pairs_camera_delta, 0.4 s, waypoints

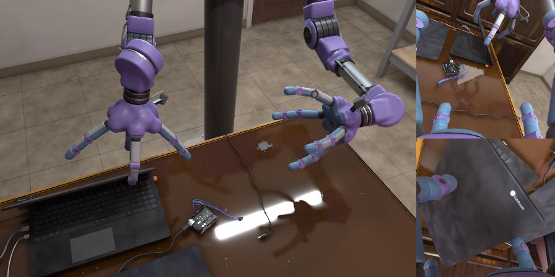R -199 57 931, -19 82 54, 23 57 -79, 116, tips 0 -67 179, 146 0 157, 0 68 179, -145 0 158. L 221 -21 955, -97 21 -10, -14 -89 -43, 195, tips 0 110 179, 110 0 179, 0 -109 179, -110 0 179. Camera 904, 1 -69 -73

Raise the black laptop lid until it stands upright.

R: position x=-15 y=-50 z=+13 rotation rx=-6.4 ry=-0.5 rz=+1.7 grip=-16 thumb thumb_x=+0 thumb_y=+0 thumb_z=+0 index index_x=+0 index_y=+0 index_z=+0 middle middle_x=+0 middle_y=-9 middle_z=-1 ring ring_x=+0 ring_y=+0 ring_z=+0 | L: position x=+0 y=+0 z=+0 thumb thumb_x=+0 thumb_y=+0 thumb_z=+0 index index_x=+0 index_y=+0 index_z=+0 middle middle_x=+0 middle_y=-1 middle_z=+0 ring ring_x=+0 ring_y=+0 ring_z=+0
